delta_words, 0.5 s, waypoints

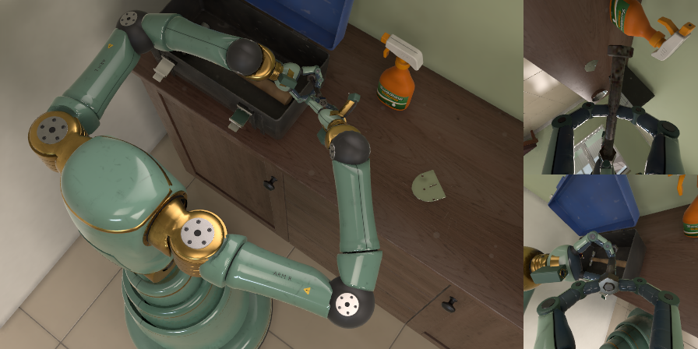R 46 1059 552, -23 52 82, 79 59 -15, 12, tips 0 -13 84, 0 10 84. L 43 1090 591, 81 58 -12, 53 -62 57, 3, tips 0 9 84, 0 -5 84. Camera 1337, -6 93 36, 100 6 0

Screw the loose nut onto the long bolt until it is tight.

R right 0 tipnear 9 cw 21 tipleft 32 close 1t500499500i500501500 L right 0 close 3t500486489i500521479
